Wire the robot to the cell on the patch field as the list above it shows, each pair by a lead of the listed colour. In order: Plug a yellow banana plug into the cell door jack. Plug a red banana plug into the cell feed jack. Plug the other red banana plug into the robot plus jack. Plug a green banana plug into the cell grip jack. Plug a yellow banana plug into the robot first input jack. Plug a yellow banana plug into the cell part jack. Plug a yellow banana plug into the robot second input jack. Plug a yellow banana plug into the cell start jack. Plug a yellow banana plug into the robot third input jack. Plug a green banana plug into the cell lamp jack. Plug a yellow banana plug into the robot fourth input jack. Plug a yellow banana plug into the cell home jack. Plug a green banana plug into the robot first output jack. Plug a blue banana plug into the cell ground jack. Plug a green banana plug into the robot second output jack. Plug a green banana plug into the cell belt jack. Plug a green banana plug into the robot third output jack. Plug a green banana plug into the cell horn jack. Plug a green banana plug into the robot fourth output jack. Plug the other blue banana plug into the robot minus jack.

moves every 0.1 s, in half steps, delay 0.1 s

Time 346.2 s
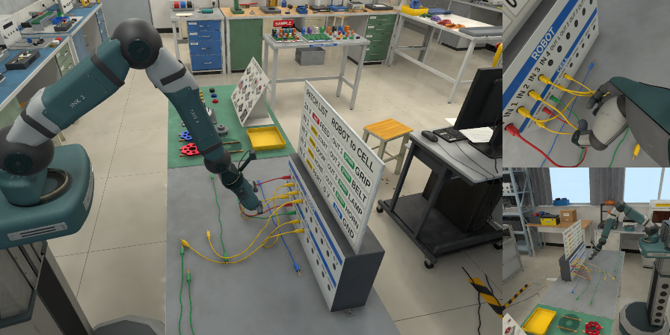C536 R500678450531561573536564432015t517526606i517568608m506544574e439548420

R381502515491468491500
R384506530492462489500
R403516554490454484500
R430524579491450480500
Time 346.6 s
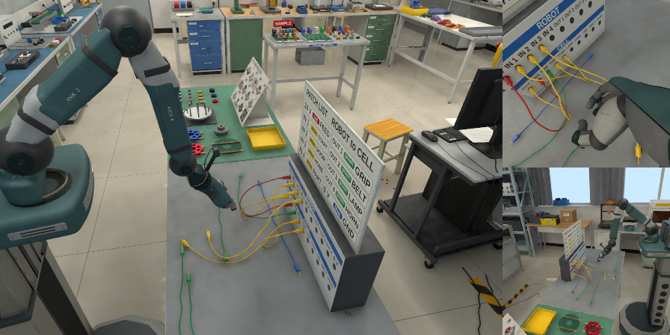C536 R477680455517564575558555440015t517526606i517568608m506544574e435546425

R455530599491448478500
R470532611491446478500
R477536616491446476500
R478538620492448475500
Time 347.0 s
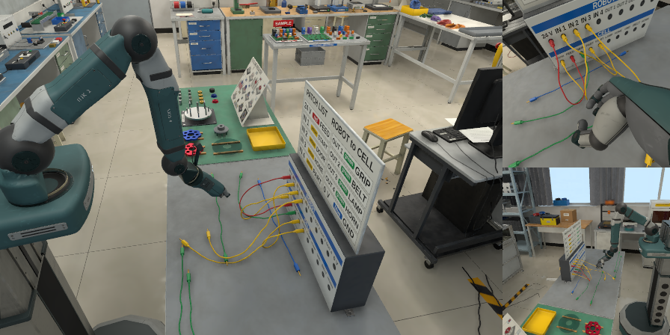C536 R469687476499568573584540464015t517526606i517568608m506544574e434554439

R480540622492450473500
R482540623494450471500
R481546618494452471500
R479554614494454471500
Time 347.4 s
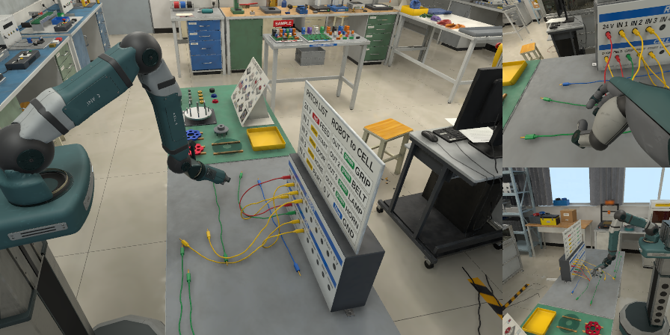C536 R465695500488573567598521495015t517526606i517568608m506544574e431567452

R483568599494462473500
R492580580496470475500
R500578555499478480500
R503564535500486486500
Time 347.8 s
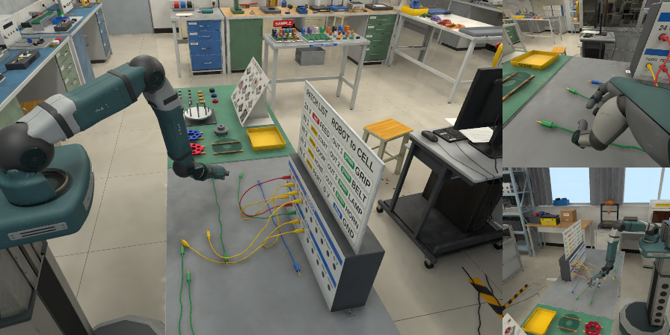C536 R462711516486578561598504517015t517526606i517568608m506544574e429585461

R503542519499492492500
hold
R502504500
hold
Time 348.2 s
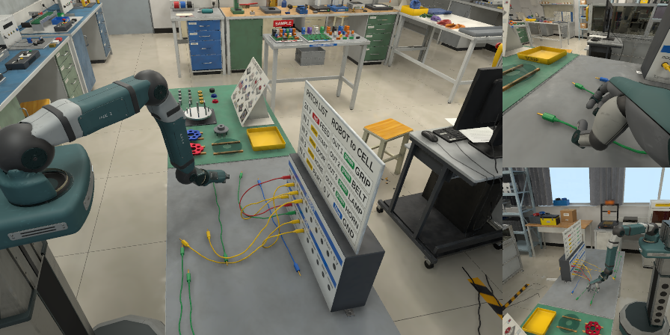C536 R463716518487579560598500521015t517526606i517568608m506544574e429591462

hold
hold
hold
R502498498
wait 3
R493508519500496500500t500501500i500498500
R488518539500492500500t501504499i501496499m500500498
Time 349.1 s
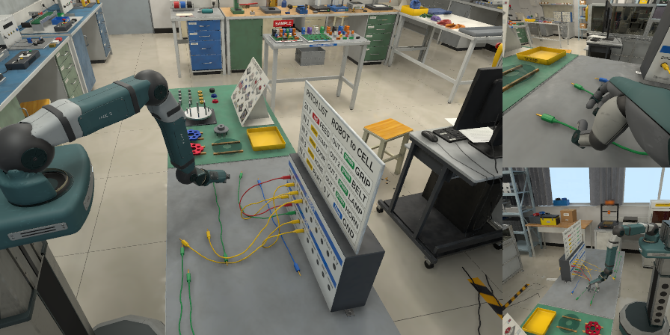C536 R463716518487579560598500521015t517526606i517568608m506544574e429591462

R485526550498490500500t500502499i500498499m500500499
R486528553498490500500t501505499i501496499m500500498
R487526549498490500500t500499500i500499500m500500501
R488522543t500501500i500497500m500500499
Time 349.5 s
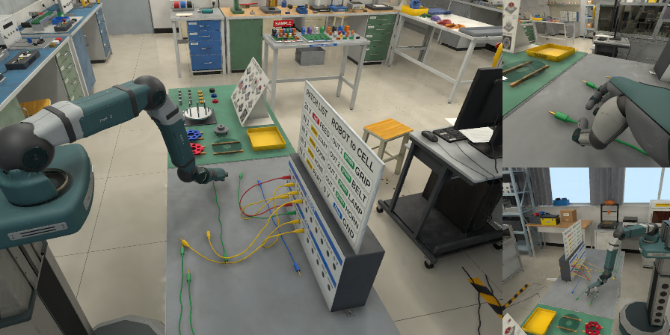C536 R460721529484580558596500527009t518530605i518564607m506544573e425599466

R487522534500494500500t500498501i500502501m500500502
R488522527i500502501m500500501
R493520521500496498500
R494520515
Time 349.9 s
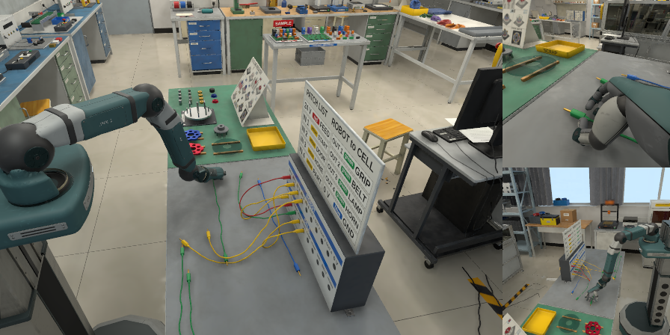C536 R457726535481580557595500531011t518529606i518565608m506544574e423605467

R495512507500498500500
hold
Rt499499501
R498508500i499500501
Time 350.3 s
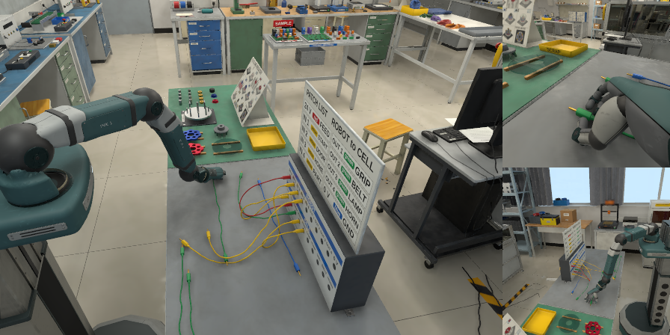C536 R457727537481580557595499532011t518529606i518565607m506544574e422606467

Rt499504501i500496501
hold
Ri500496500
Rt499503500i500495500
R498508500
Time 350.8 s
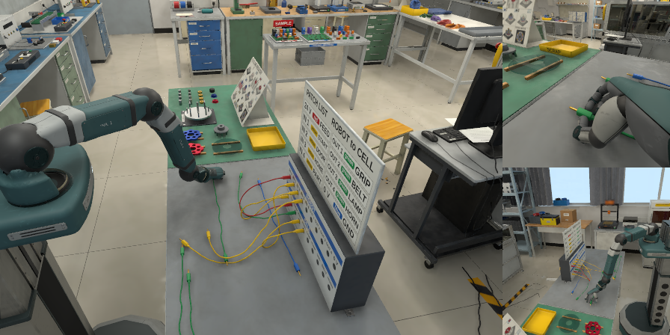C536 R457727537481580557595500532005t518533606i518561607m506544574e422606467

Rt499502500i500496500
R500508500t499498500i500500501
R500510498506504503500t500502499i501497499m500500499
R498510498512508504500t500507497i501493497m500500497
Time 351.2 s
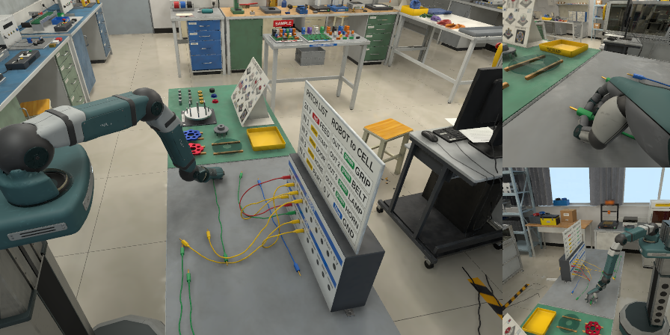C536 R457727537481579558595500531003t518533606i519558607m507544574e422606467

R496510497514508504500t500510496i501491496
R496510497512508504500t500510496i501491496m500500497
Rm500500497
R496510497502502502500i502490496m500500497
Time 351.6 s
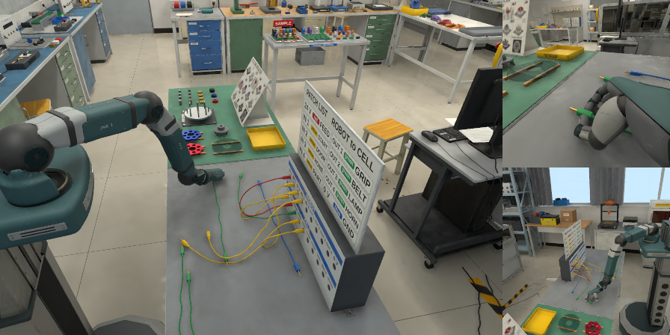C536 R457727538483574565596499526002t519534606i518558607m507544571e422608467

Rm500500497
hold
R498508500t500510495m500500497
R498504500500502502500
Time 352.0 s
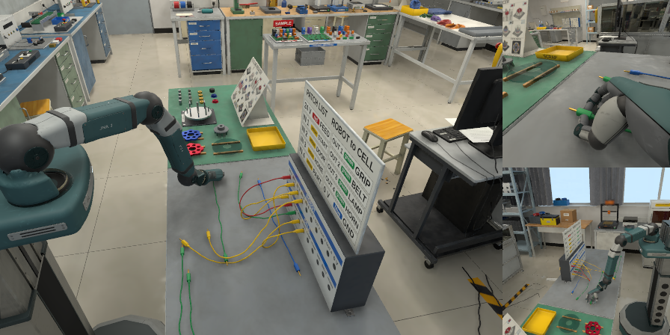C536 R457727537483573566597499526002t519534606i519557607m507544568e422608467

R498488498503504505500
R498470498507508509500i501490495m500500497
R500450500510510512500t500509496i501491495
R500442500512512512500t500505498i501494497m500500497
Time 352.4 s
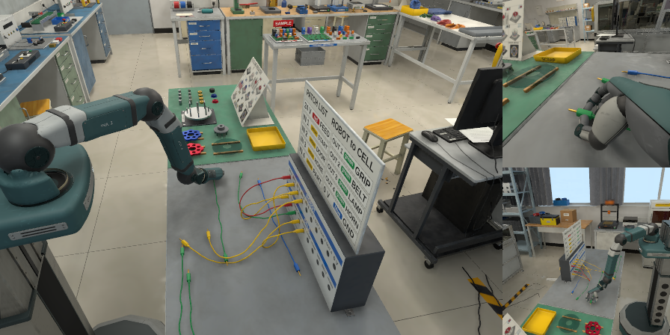C536 R457721537482570569598503522002t518534606i518558608m507544564e422603467

R500450500511510510500t500504498i501495497m500501498
R500464500509506507500
R498480502505504505500
hold
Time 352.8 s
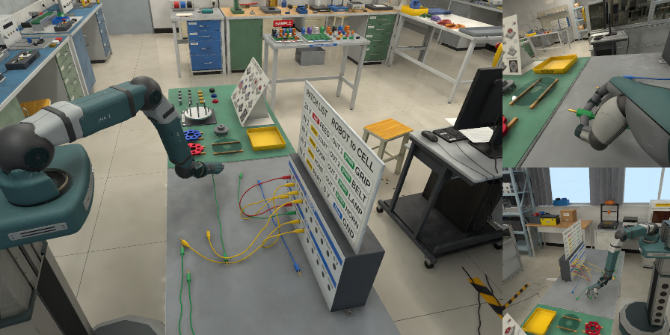C536 R457713537483564575598508517002t518534606i518558608m507545562e422597467

hold
hold
hold
hold
R502474498508510511500
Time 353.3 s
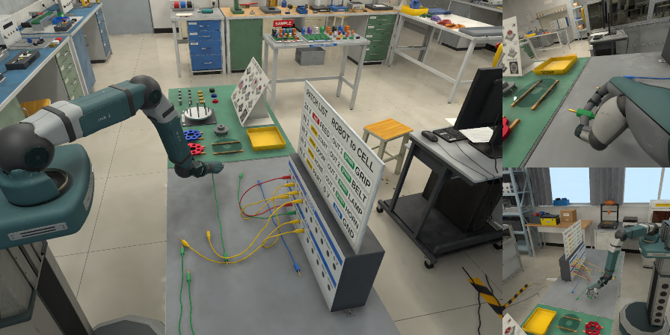C536 R457713538482564575598508516002t518534606i518558608m507545562e422597467

R503448496517520523500
R501426496524526532500
R499420496527530536500
R498410498528530541500t501505498i501494497
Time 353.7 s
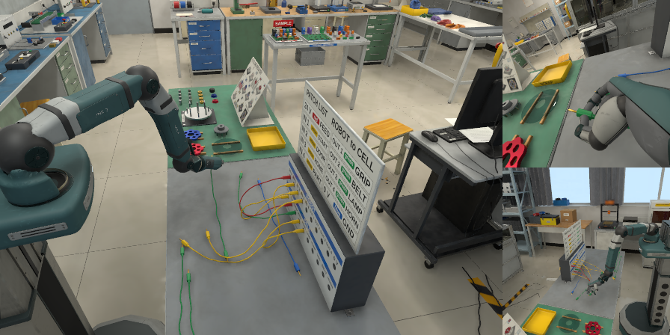C536 R457699537484548586596526503002t518534606i518558608m507545562e422586466

R496404497528530541500t501506497
R493396491531530539500t501508497i502492496
R489392478531528537500t501509496i502491495
R485384465533528535500t501510496i502490495
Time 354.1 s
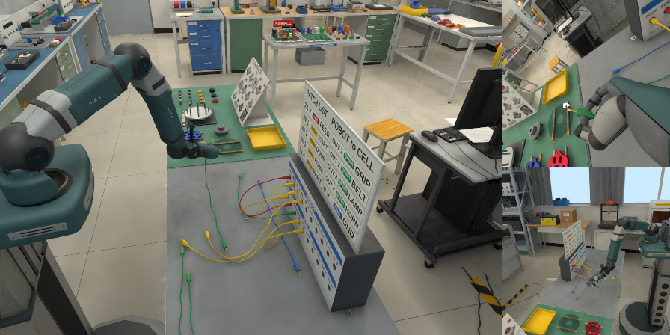C536 R456678535493526596585553492002t518535606i519558608m507545562e418568463

R484378455534526531500t501511495i501489494
R486376447532524527500
R488378444531520521500
R486382443530518519500
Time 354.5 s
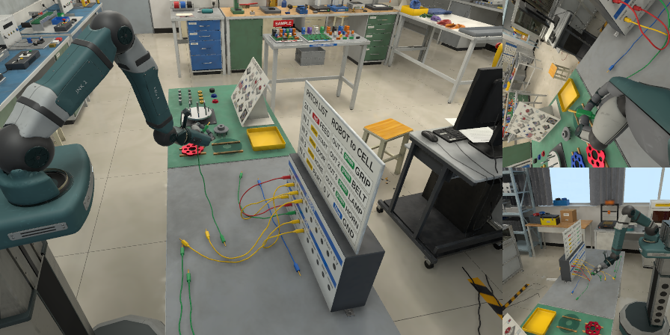C536 R454652525507503600571570492002t517535606i518558609m507545562e413548453

R484386441528516518500
R483396437523516522500
R484404433516518527500
R486422431505518533500
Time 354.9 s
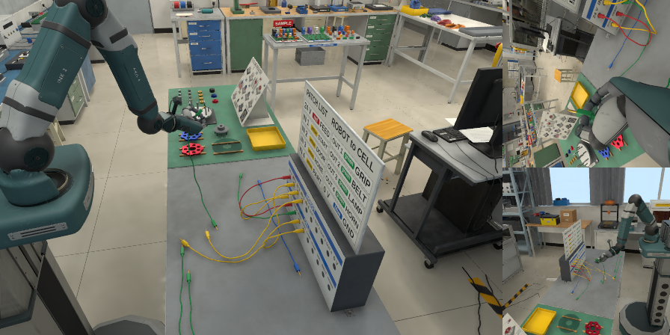C536 R451630512520490597558581496002t517535606i518558609m507545562e404531438

R486436431494518538500
R484448431488520541500
R484454431486520540500
R486458431484522540500
